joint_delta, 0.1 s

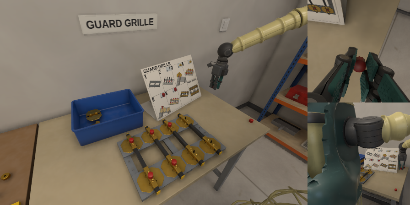R joints 104 57 49 106 89 60 -127, 689 -370 101, 1 0 -100, -12 -99 0, 18. Torso joints 754. Base. Camera 276 468 555, 64 -50 -58, -60 -80 1

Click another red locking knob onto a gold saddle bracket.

R513503494548486508544482 B500500500
